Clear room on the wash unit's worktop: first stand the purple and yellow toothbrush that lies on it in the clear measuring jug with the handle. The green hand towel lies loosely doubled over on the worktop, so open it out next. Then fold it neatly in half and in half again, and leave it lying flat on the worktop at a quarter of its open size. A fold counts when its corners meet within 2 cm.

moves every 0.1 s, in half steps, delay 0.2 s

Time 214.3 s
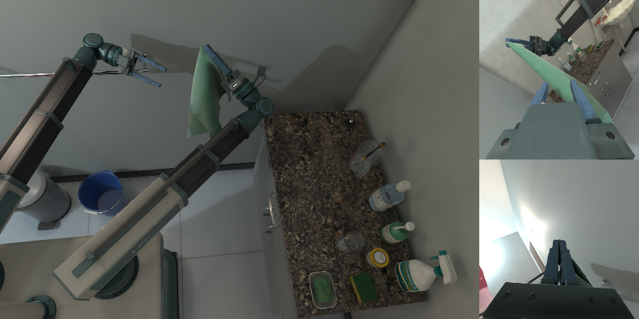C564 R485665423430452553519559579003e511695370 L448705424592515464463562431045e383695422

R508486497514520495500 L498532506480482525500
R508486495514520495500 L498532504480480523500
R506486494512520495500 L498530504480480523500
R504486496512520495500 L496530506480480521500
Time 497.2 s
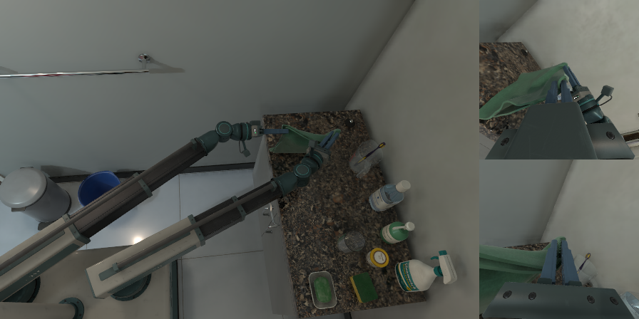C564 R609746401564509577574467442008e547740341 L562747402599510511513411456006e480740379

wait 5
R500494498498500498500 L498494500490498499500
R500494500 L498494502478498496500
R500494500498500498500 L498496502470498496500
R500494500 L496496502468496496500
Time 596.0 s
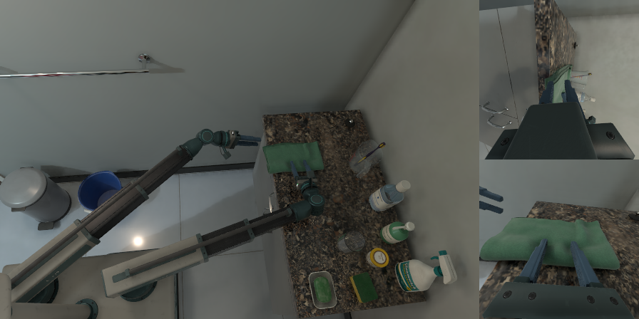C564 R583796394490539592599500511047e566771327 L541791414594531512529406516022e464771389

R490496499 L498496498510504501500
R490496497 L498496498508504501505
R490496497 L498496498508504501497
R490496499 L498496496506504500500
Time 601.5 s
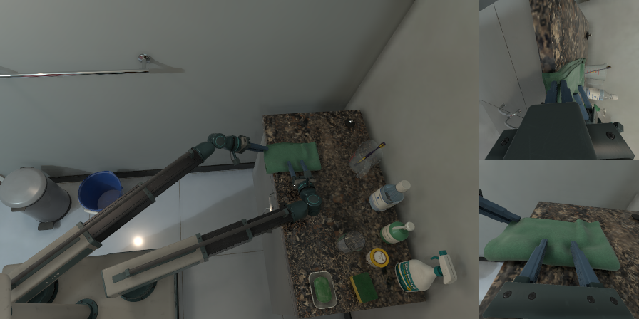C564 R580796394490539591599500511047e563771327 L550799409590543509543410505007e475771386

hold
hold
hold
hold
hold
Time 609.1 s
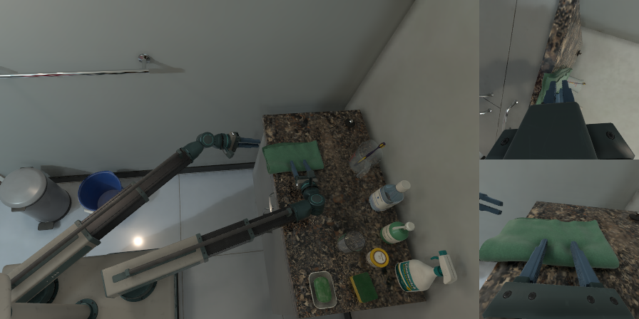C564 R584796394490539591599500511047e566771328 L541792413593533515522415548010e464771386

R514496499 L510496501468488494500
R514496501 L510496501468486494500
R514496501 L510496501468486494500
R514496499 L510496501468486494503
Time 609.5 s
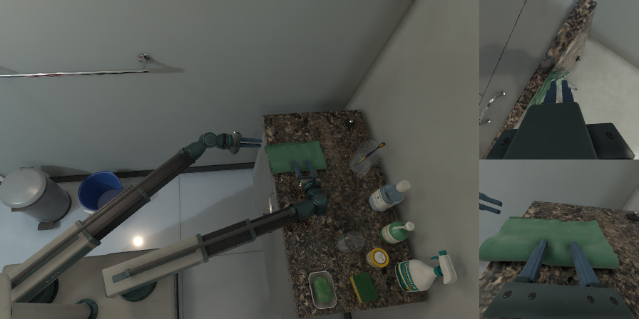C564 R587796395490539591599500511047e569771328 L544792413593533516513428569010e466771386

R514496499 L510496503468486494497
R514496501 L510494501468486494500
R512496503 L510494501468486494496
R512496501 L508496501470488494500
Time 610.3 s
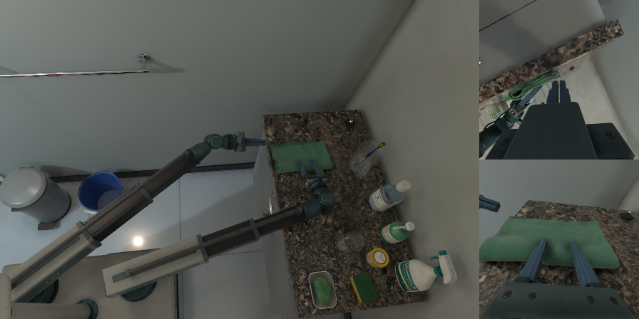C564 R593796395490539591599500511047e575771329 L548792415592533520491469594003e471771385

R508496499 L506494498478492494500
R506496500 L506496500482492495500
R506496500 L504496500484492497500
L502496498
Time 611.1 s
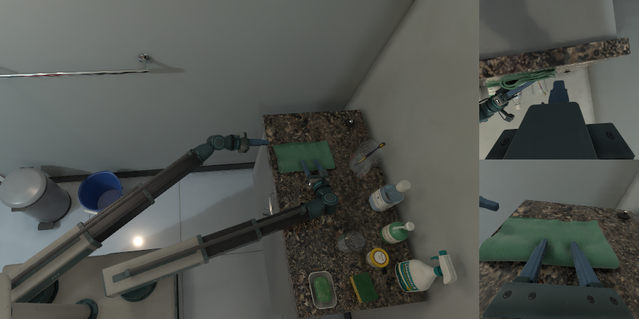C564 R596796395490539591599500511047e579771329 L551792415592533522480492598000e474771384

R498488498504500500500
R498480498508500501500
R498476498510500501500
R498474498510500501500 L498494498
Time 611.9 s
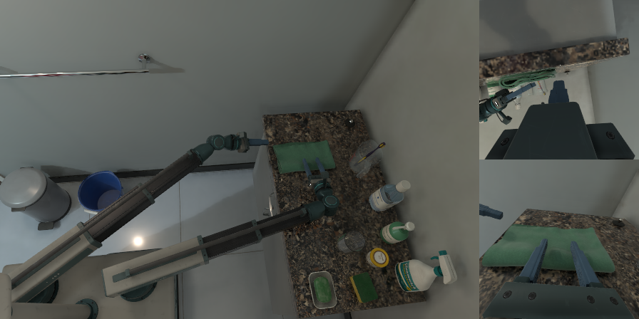C564 R596791395490531595599500511047e579771328 L551792415592533522480492598000e474771384

R472486494
R464488493
R464490493502500500500
R468492494
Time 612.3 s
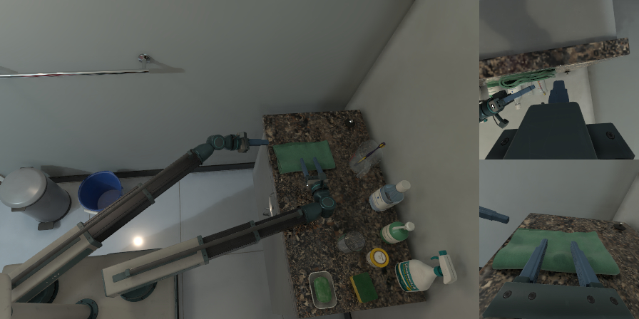C564 R592789394489528596599500511047e575771326 L551792415592533522480492598000e474771384

R480494497
hold
hold
hold
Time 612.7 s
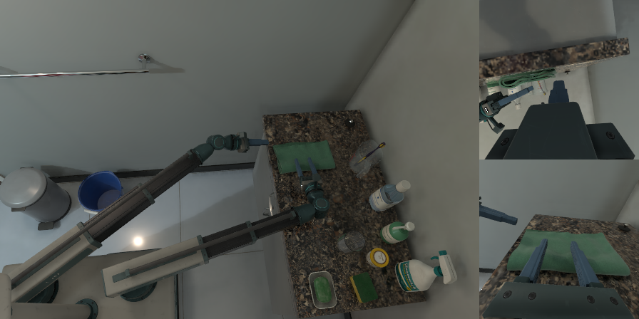C564 R587789393490527596599500511047e569771325 L551792415592533522480492598000e474771384

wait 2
R498494504 L496494498506504500500
R497494512 L492494497514506503514
R497496516 L490496499518508503506
R497496516 L492494499520508503507
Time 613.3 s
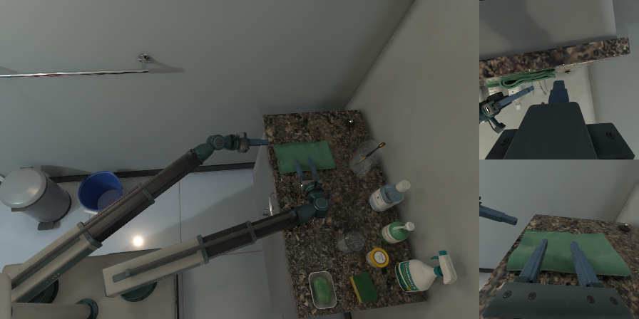C564 R587789394489527596599500511047e569771325 L551792415592532521481490598000e474771385

R497496516 L492494499522510504500
R497498516498500500500 L490494497524510506500
R497500514 L488496495526510506500
R497500512498502500500 L490494495526512506504
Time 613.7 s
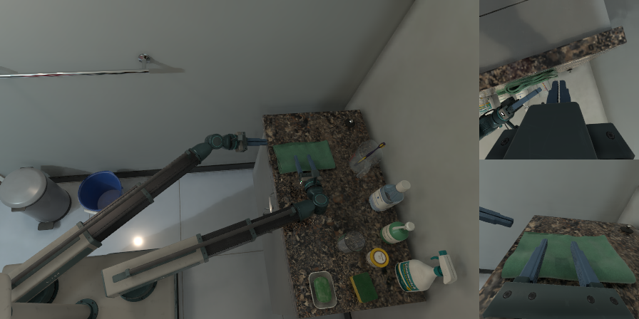C564 R586789398489527596599500511047e569771329 L549792415593532520488475596004e472771385

R497500510498500498500 L490494497526512504500
R498502506496500498500 L490494497528512504503
R498508502494500500500 L490494495528512504500
R496512502492500499500 L490496497528512506503
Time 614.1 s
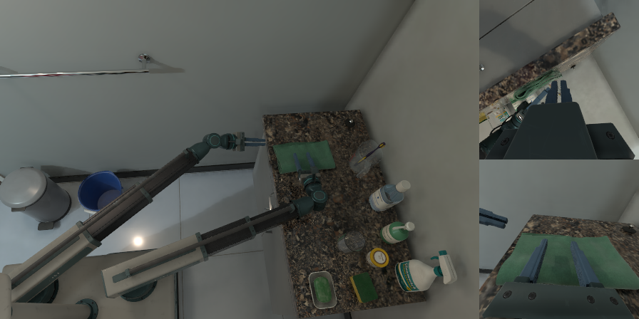C564 R586790401490529595599500511047e569771332 L547792414593532518497456590006e470771386

R498516502490500499500 L490496497528512506500
R500516502490500499500 L490494495528512504500
R500512500492500499500 L490494495528512504500
R498506498494500500500 L490496495528510504504
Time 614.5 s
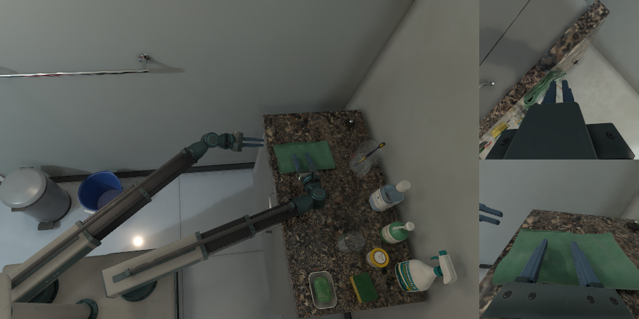C564 R586794402490535593599500511047e569771334 L545792414593532517507438578011e468771386

L490496495526510504500
R498498498 L492496495526512504500
L494496496526512504500
R494496498 L494496494524510504505
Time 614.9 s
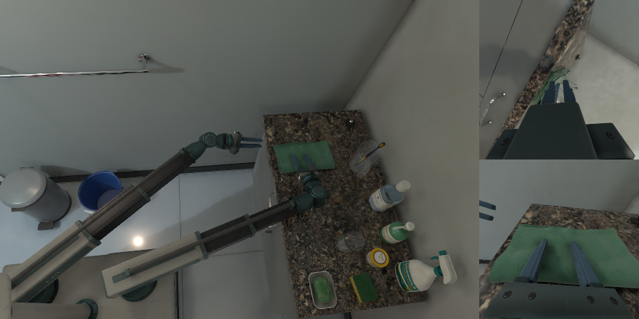C564 R586796402490539592599500511047e569771335 L543792413594532515516423562015e466771386

R490496497 L492498493524510504500
R488496497 L492498495524510504500
R486496497 L494496496522510504500
R486496497 L494496494520508503504
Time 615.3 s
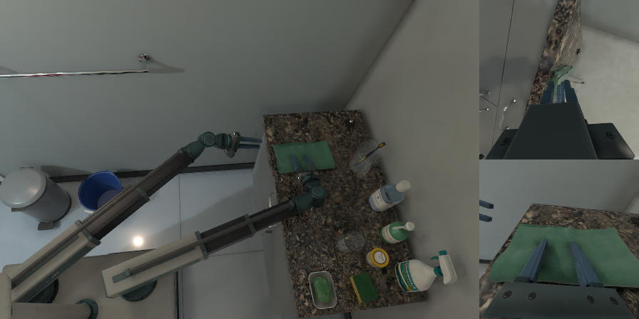C564 R585796402490539591599500511047e568771335 L542792412594532513523414545020e465771386

R484496497 L494496494520508503500
R480496497 L494496494520508503500
R478496498 L494496494518508503500
R478496498 L496496494516508501503
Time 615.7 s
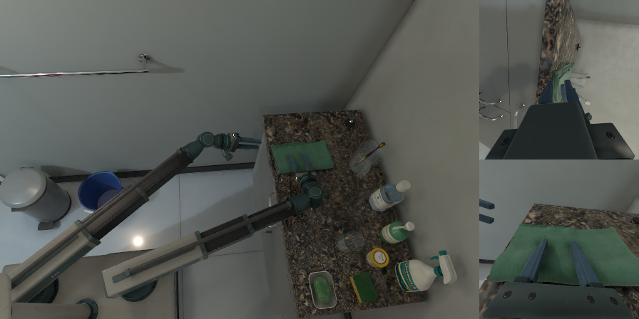C564 R583796401490539591599500511047e565771334 L541792411594532512528408529024e464771386

R480496497 L496496496514506501500
R480496497 L496496496514506501500
R480496499 L496496496512506501500
R480496499 L496498496510504501503
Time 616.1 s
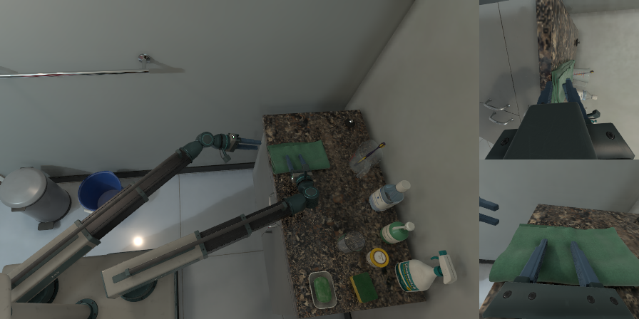C564 R579796401490539591599500511047e561771333 L541792410594532511530406515027e463771386

R480496497 L496498496510504501500
R484496497 L498496496508504501500
R490496497 L498496498506502500500
hold
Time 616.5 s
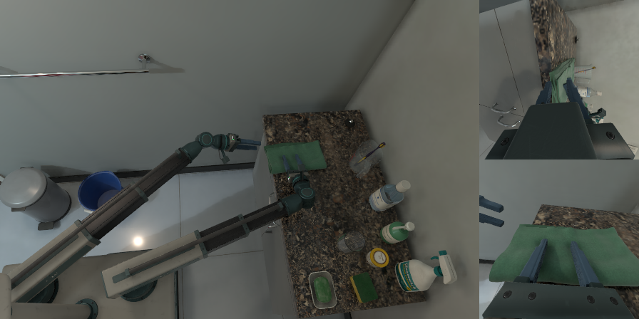C564 R575796401490539591599500511047e558771333 L540792410594532510532405506030e463771386

hold
hold
L502500498500500502500
L506502496500500502503
L508504497500500504500
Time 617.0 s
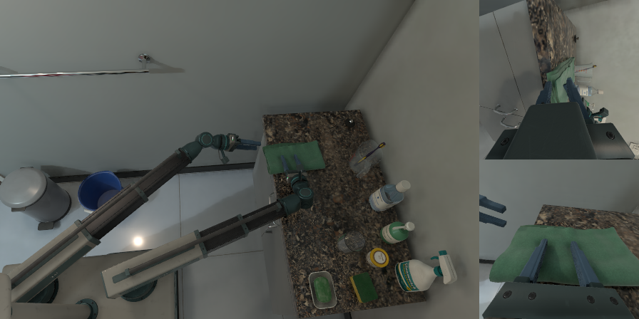C564 R574796401490539591599500511047e557771333 L540792410594532510532405503030e463771385

L508506497500500504500
L510508497498500506500
L510508497500500506494
L510508497500500506500
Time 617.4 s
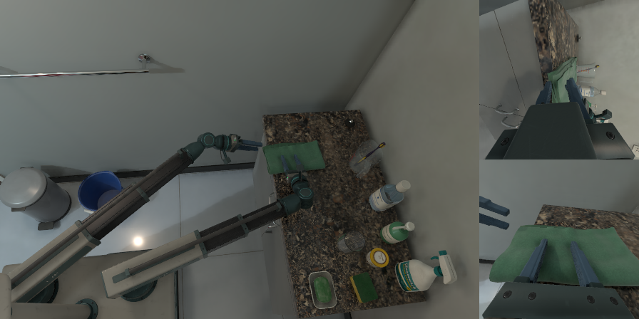C564 R574796401490539591599500511047e557771333 L542794409593535510535406504033e465771385

L510506497500500506493
L508504497
L506502496500500504500
L502500496
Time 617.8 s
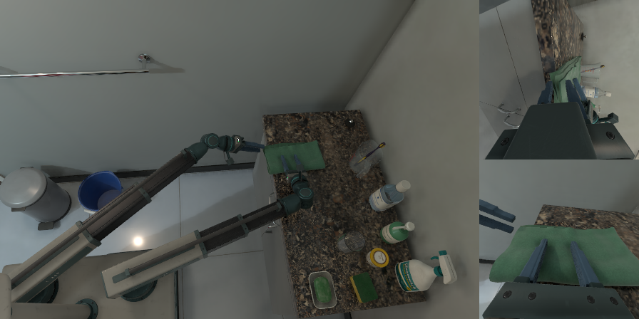C564 R574796401490539591599500511047e557771333 L545796409591539510539408504026e469771385

hold
hold
hold
hold
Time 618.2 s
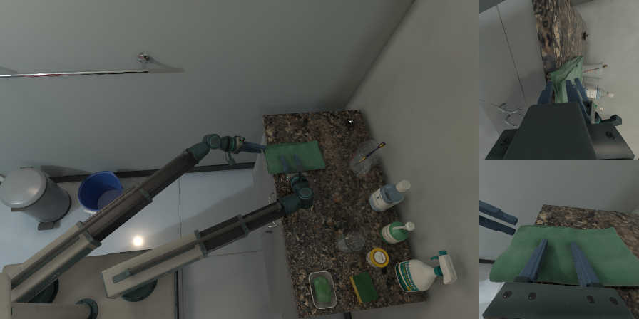C564 R574796401490539591599500511047e557771333 L546797408591541510541409505026e470771385

L502496500
L504496498
L506496498
L508494499
L508494499
L508494499
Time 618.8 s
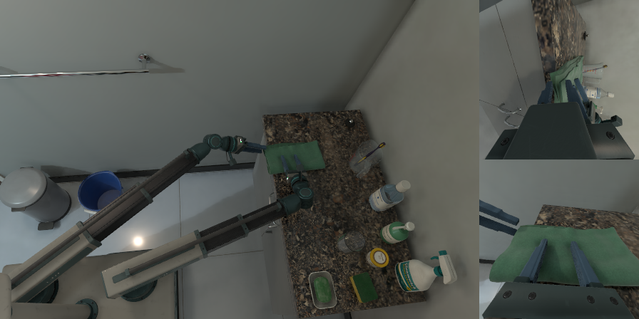C564 R574796401490539591599500511047e557771333 L547797408591541510541409505026e471771385

L510494499
L510494499500500498500
L508492499
L508492501
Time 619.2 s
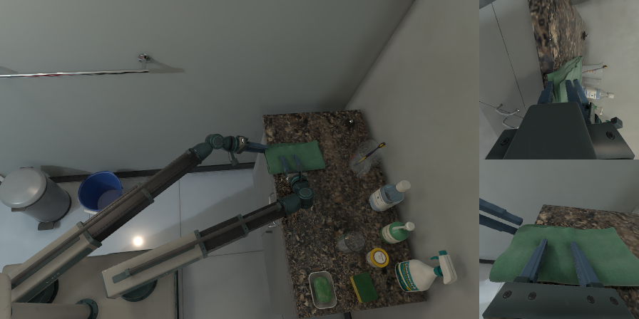C564 R574796401490539591599500511047e557771333 L549797408591541510540409505026e473771385

L508492501500500498500
L506492500
L502494500
hold
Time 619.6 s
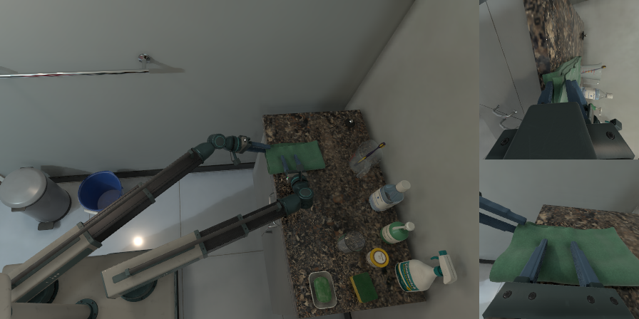C564 R574796401490539591599500511047e557771333 L551797409591540510539408505026e475771386

hold
L498498498
L498500498500500502500
L498502498500500504500
L498504500
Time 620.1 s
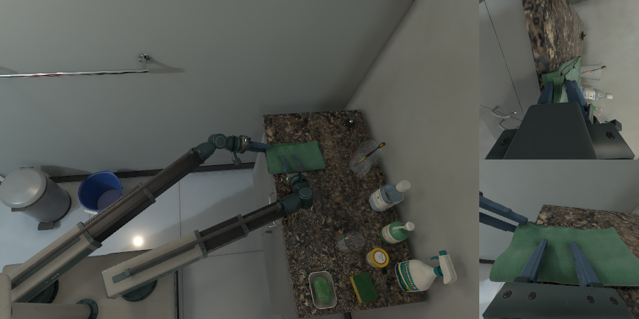C564 R574796401490539591599500511047e557771333 L552797409591540510539408505026e475771386

L498504500500500504500
L498502498
hold
hold
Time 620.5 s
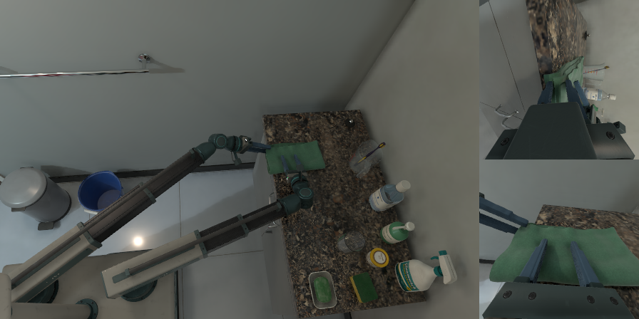C564 R574796401490539591599500511047e557771333 L552798409590542510542409505026e476771386

hold
L494496500500500500504
L492496499500500500503
L490496499
L490494499500500500504
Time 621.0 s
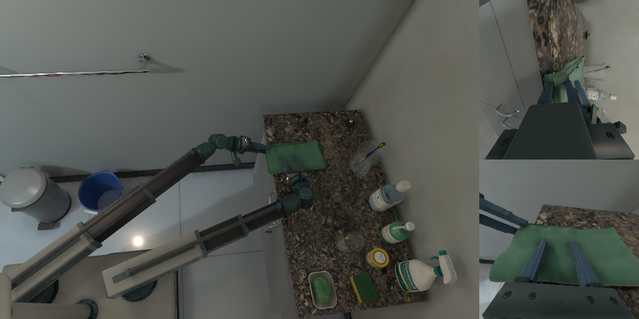C564 R574796401490539591599500511047e557771333 L551798409590543510542410505026e476771386

L492494499
L494496500
L494496498
L496498498502500500503
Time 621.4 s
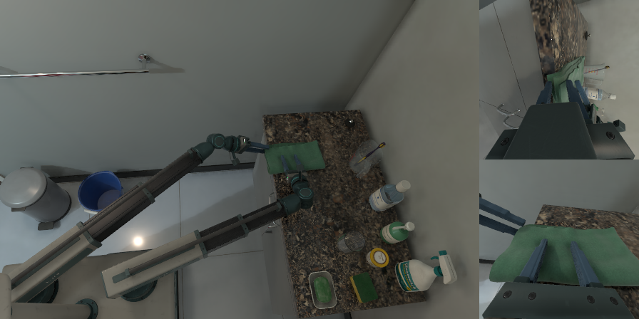C564 R574796401490539591599500511047e557771333 L550798409590542510542409505029e474771386

L498500498502500502500
L498500498500500502500
hold
hold
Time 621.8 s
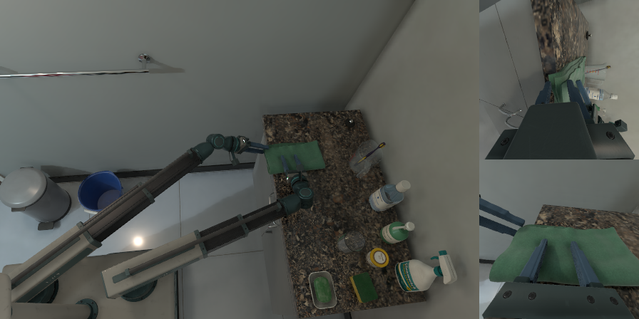C564 R574796401490539591599500511047e557771333 L549799409590543510543410505032e474771386

L500494500
L500492500500500498500
L500492498
L502492498500500498500
L504492498
L504494500
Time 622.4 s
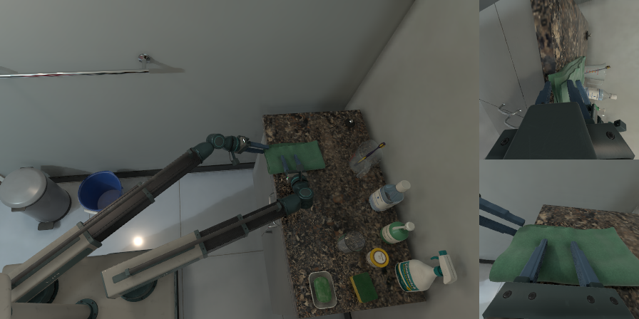C564 R574796401490539591599500511047e557771333 L549799409590543510543410505032e474771386

L504496500
L506496498
L506496498
L506498498
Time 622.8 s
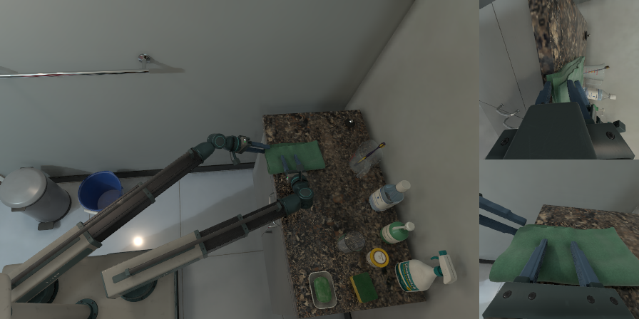C564 R574796401490539591599500511047e557771333 L550798409590542510542409505032e475771386

L504498500500500502500
L504498500
hold
hold
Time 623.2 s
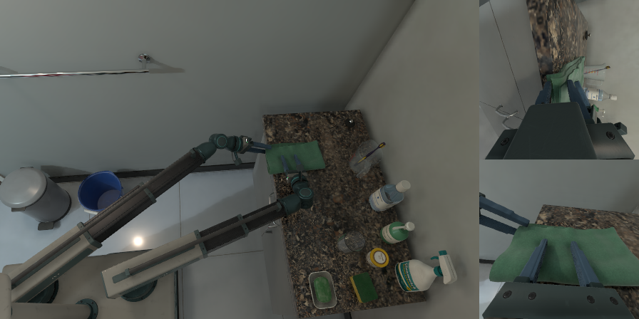C564 R574796401490539591599500511047e557771333 L552799409590543510543410505032e477771386

L498496500
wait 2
L498492498500500498500
L496490500
L496490500500500496500
L496488498500500496500
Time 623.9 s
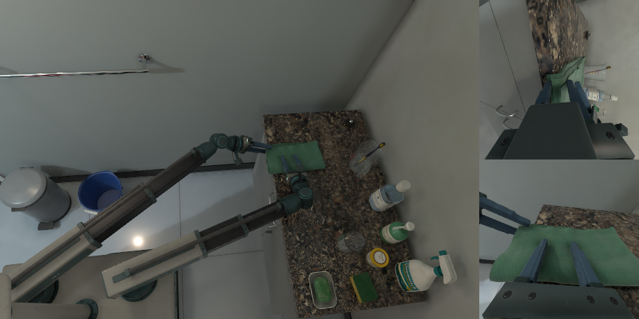C564 R574796401490539591599500511047e557771333 L552799409590543509543410505032e477771386

L494486498502500496500
L492486497502500494497
L492486497500500494503
L492486497500500494500
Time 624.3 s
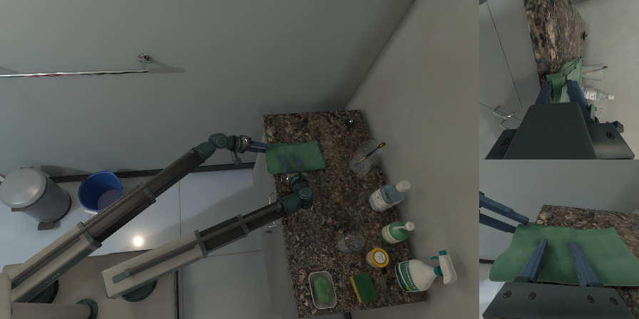C564 R574796401490539591599500511047e557771333 L552797409591540510540408504032e476771386

L494484498500500494500
L496484498500500494497
L496486498500500494500
L496486500
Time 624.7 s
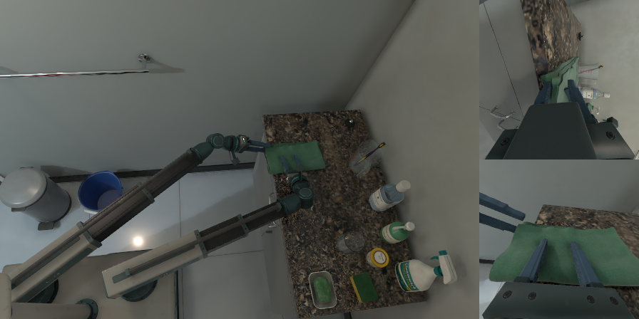C564 R574796401490539591599500511047e557771333 L550795409592537510536407504035e473771386

L498486500500500496500
L498488500500500496500
hold
L500494498
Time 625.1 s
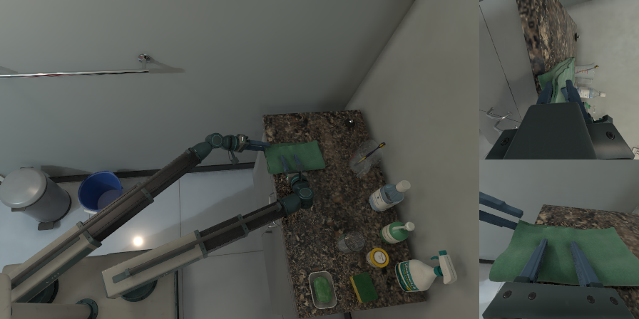C564 R574796401490539591599500511047e557771333 L550793409594533510533406504029e472771386

hold
hold
hold
hold
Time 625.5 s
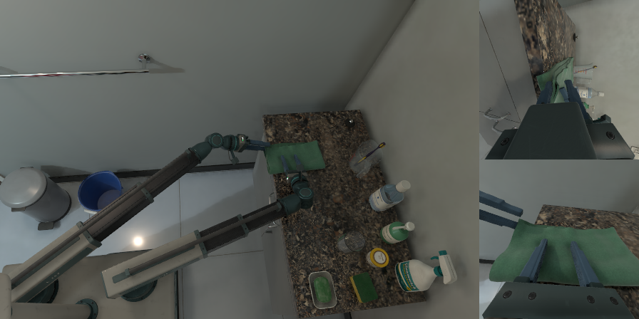C564 R574796401490539591599500511047e557771333 L550792409594532510532405504029e472771386

L502496498
L504494498
L506494498
L506496498
L506496498
L506494498
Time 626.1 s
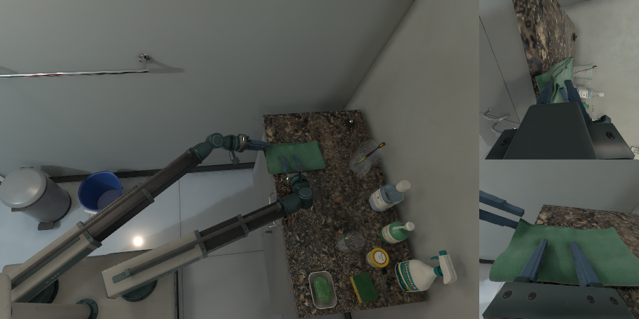C564 R574796401490539591599500511047e557771333 L551792409594532510532405504029e473771386

L506494498
L506494498
L504494498
hold
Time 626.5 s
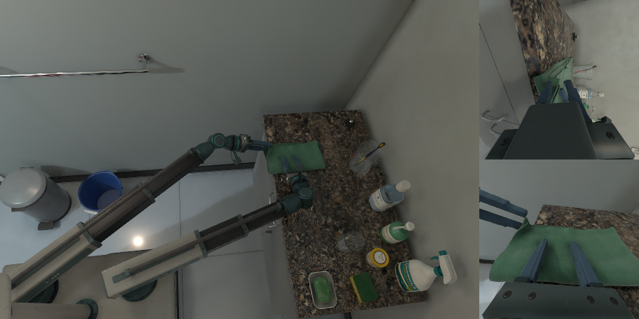C564 R574796401490539591599500511047e557771333 L553792409594532510532405504029e475771386

hold
L498496500500500500500
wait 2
L498498498
L498500498500500502500
L498502496500500502500
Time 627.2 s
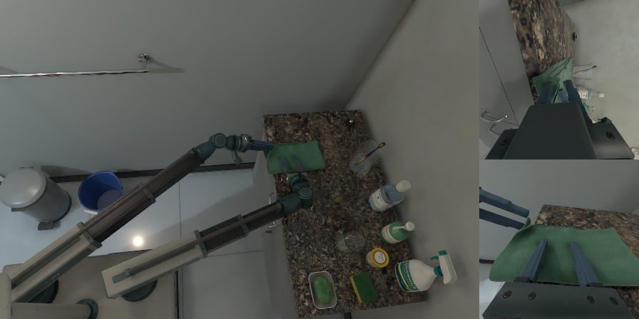C564 R574796401490539591599500511047e557771333 L554792409594532510532405504029e476771386

L498504496500500504504
L498504496500500504500
L500504496500500504500
L500504496
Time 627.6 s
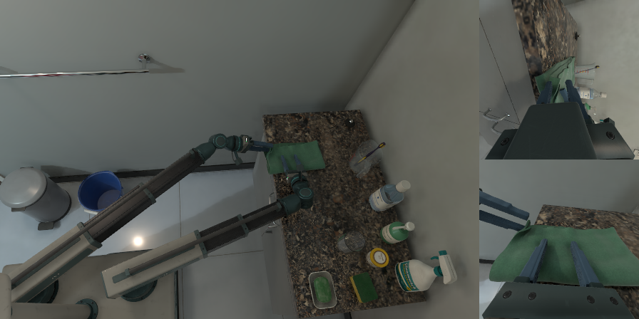C564 R574796401490539591599500511047e557771333 L554794408593535510534406504029e476771386

L498502498500500502505
L498500498
L498498498500500500497
hold
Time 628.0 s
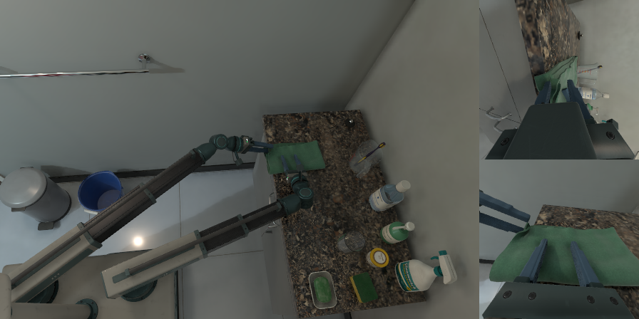C564 R574796401490539591599500511047e557771333 L554795408592537510537407504033e477771385

hold
L500496500502500500507
hold
L500496498500500500500
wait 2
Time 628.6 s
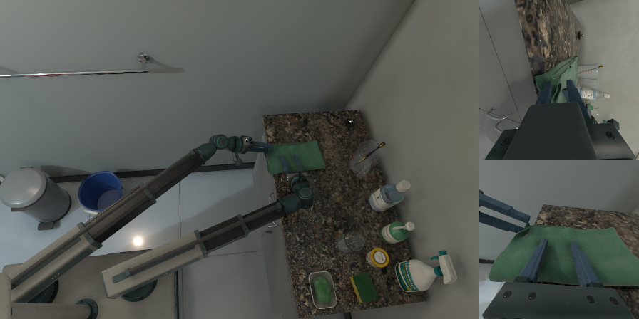C564 R574796401490539591599500511047e557771333 L554795408592537510537407504030e477771385

hold
L496496500
L494496500500500500503
L492496499500500500503
L492494499500500500495
L490494499
L490494499
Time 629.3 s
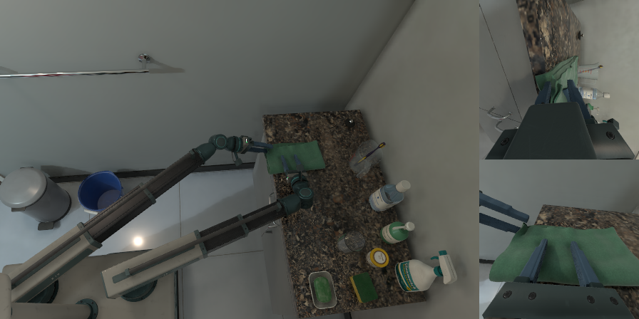C564 R574796401490539591599500511047e557771333 L553795408592537510537407504033e476771385

L492496499
L494496500500500500500
hold
hold
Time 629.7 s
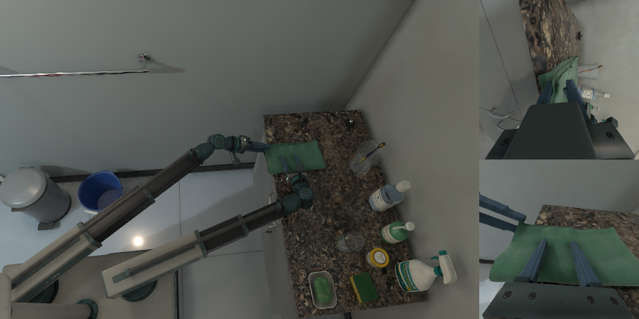C564 R574796401490539591599500511047e557771333 L551795408592537510537407504028e474771385

hold
L498496498500500500503
L498498498500500502497
L498500498
L498500498500500502500
L498502500500500502497
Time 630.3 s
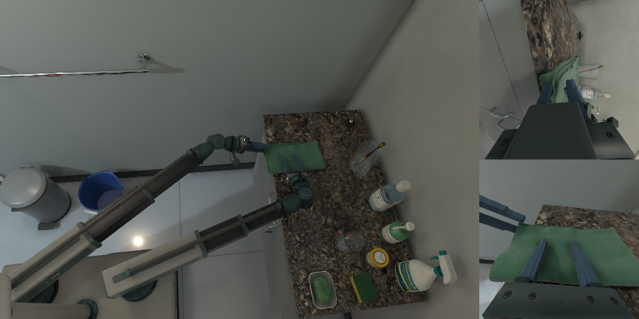C564 R574796401490539591599500511047e557771333 L551795408592538510537407504030e474771385

L498502500500500502497
L498500500500500502500
L496500498500500502497
hold
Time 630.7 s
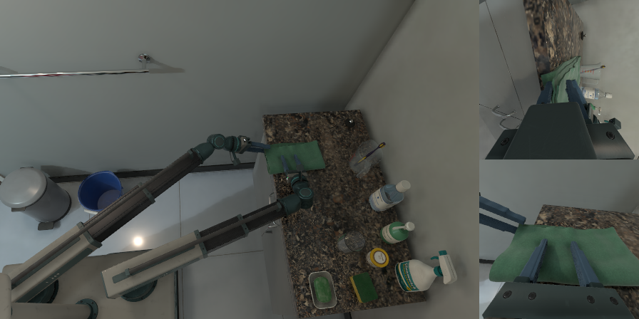C564 R574796401490539591599500511047e557771333 L551796408591539510539408505028e474771385

L498498498500500502497
hold
L498496498500500500497
hold
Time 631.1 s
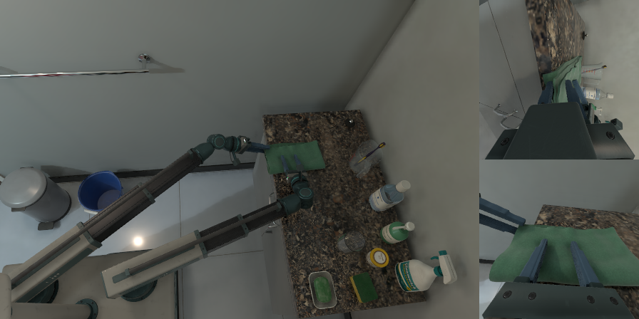C564 R574796401490539591599500511047e557771333 L551797408591540510540409505025e474771385

L498496500500500500497
L500496500
L500496500500500500497
L498496498
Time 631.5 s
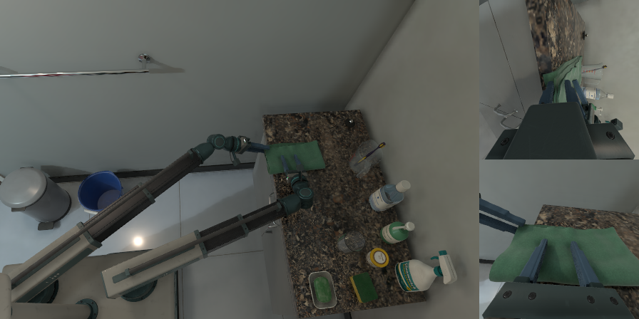C564 R574796401490539591599500511047e557771333 L551797408591540510540409505022e474771385

L498496498502500500497
L498496498502500500497
hold
L498494500500500500497
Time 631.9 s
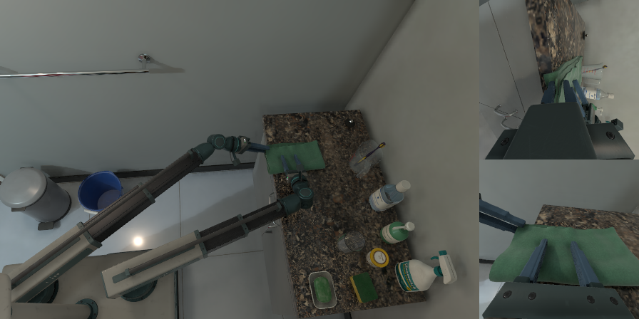C564 R574796401490539591599500511047e557771333 L551797408591541510540409504019e475771385

hold
L498496498500500500497
hold
hold
